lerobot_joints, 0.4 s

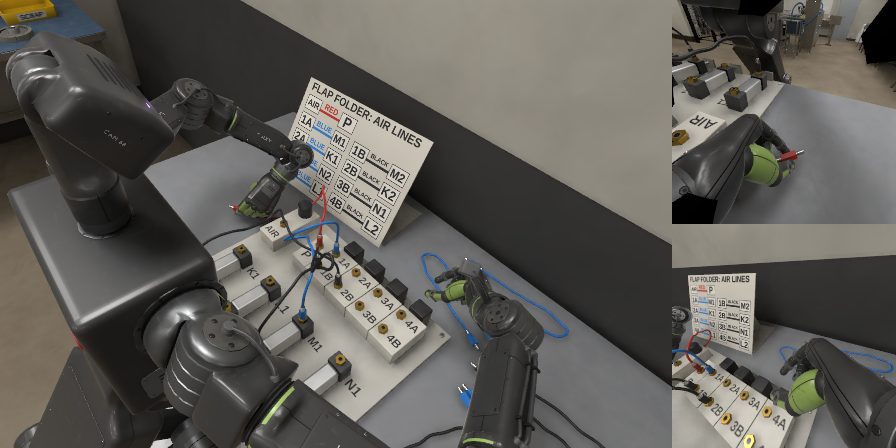R joints 62 74 -66 101 118 -44 11, 478 -247 159, -16 66 -73, 97 24 0, 14, tips 15 27 124, 15 67 125, 6 44 74, -10 40 66, -22 39 60. L joints 84 35 -119 71 -58 104 82, 359 306 14, -38 52 -77, 80 60 0, 0, tips 16 -36 124, 16 -58 125, 7 -45 64, -10 -43 56, -22 -42 52. Torso joints 416. Base. Camera -21 -477 826, 48 51 -71, 76 -64 6
{"right_j1.pos": 62.2, "right_j2.pos": 74.1, "right_j3.pos": -66.1, "right_j4.pos": 101.2, "right_j5.pos": 118.3, "right_j6.pos": -44.3, "right_j7.pos": 10.6, "right_grip.pos": 14, "right_thumb_x.pos": 15.1, "right_thumb_y.pos": 26.7, "right_thumb_z.pos": 124.3, "right_index_x.pos": 15.3, "right_index_y.pos": 67.0, "right_index_z.pos": 125.3, "right_middle_x.pos": 6.4, "right_middle_y.pos": 43.6, "right_middle_z.pos": 74.2, "right_ring_x.pos": -10.0, "right_ring_y.pos": 40.3, "right_ring_z.pos": 66.2, "right_little_x.pos": -21.6, "right_little_y.pos": 39.2, "right_little_z.pos": 59.7, "left_j1.pos": 84.4, "left_j2.pos": 35.2, "left_j3.pos": -119.1, "left_j4.pos": 71.3, "left_j5.pos": -58.3, "left_j6.pos": 104.0, "left_j7.pos": 81.8, "left_grip.pos": 0, "left_thumb_x.pos": 15.6, "left_thumb_y.pos": -36.5, "left_thumb_z.pos": 123.6, "left_index_x.pos": 15.8, "left_index_y.pos": -58.3, "left_index_z.pos": 125.1, "left_middle_x.pos": 6.7, "left_middle_y.pos": -44.8, "left_middle_z.pos": 63.7, "left_ring_x.pos": -10.3, "left_ring_y.pos": -42.7, "left_ring_z.pos": 56.4, "left_little_x.pos": -22.2, "left_little_y.pos": -41.6, "left_little_z.pos": 51.6, "t1.pos": 416.4, "forward.pos": 0.0, "left.pos": 0.0, "turn_left.pos": 0.0}

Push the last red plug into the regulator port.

{"right_j1.pos": 62.2, "right_j2.pos": 74.1, "right_j3.pos": -66.1, "right_j4.pos": 101.2, "right_j5.pos": 118.3, "right_j6.pos": -44.3, "right_j7.pos": 10.6, "right_grip.pos": 14, "right_thumb_x.pos": 15.3, "right_thumb_y.pos": 26.4, "right_thumb_z.pos": 124.3, "right_index_x.pos": 15.5, "right_index_y.pos": 66.3, "right_index_z.pos": 125.0, "right_middle_x.pos": 6.4, "right_middle_y.pos": 43.6, "right_middle_z.pos": 74.3, "right_ring_x.pos": -10.0, "right_ring_y.pos": 40.4, "right_ring_z.pos": 66.3, "right_little_x.pos": -21.5, "right_little_y.pos": 39.2, "right_little_z.pos": 59.7, "left_j1.pos": 90.6, "left_j2.pos": 44.8, "left_j3.pos": -114.3, "left_j4.pos": 83.2, "left_j5.pos": -57.2, "left_j6.pos": 100.9, "left_j7.pos": 78.8, "left_grip.pos": 0, "left_thumb_x.pos": 19.4, "left_thumb_y.pos": -66.0, "left_thumb_z.pos": 109.1, "left_index_x.pos": 21.8, "left_index_y.pos": -28.2, "left_index_z.pos": 110.0, "left_middle_x.pos": 6.6, "left_middle_y.pos": -44.9, "left_middle_z.pos": 63.5, "left_ring_x.pos": -10.3, "left_ring_y.pos": -43.2, "left_ring_z.pos": 55.6, "left_little_x.pos": -21.2, "left_little_y.pos": -41.6, "left_little_z.pos": 50.6, "t1.pos": 416.4, "forward.pos": -0.1, "left.pos": 0.0, "turn_left.pos": 0.0}
